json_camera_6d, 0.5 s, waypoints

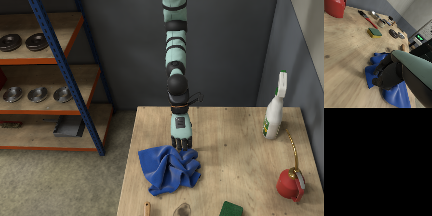R 95 136 1150, 10 66 75, 5 75 -66, 8, tips 15 34 125, 21 57 125, 5 58 126, -12 58 122, -30 58 110. Base. Camera 1004, -10 -66 -75
{"arm": {"position": [0.095, 0.136, 1.150], "rotation": [0.994, -0.100, -0.044, 0.046, 0.748, -0.662], "gripper": 0.008, "thumb": [0.015, 0.034, 0.125], "index": [0.021, 0.057, 0.125], "middle": [0.005, 0.058, 0.126], "ring": [-0.012, 0.058, 0.122], "little": [-0.030, 0.058, 0.110]}, "base": [0.000, 0.000, 0.000]}

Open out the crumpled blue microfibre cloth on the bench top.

{"arm": {"position": [0.098, 0.152, 1.168], "rotation": [0.994, -0.099, -0.044, 0.045, 0.747, -0.663], "gripper": 0.004, "thumb": [0.015, 0.038, 0.124], "index": [0.022, 0.056, 0.125], "middle": [0.005, 0.056, 0.126], "ring": [-0.012, 0.058, 0.122], "little": [-0.031, 0.059, 0.110]}, "base": [0.000, 0.000, 0.000]}
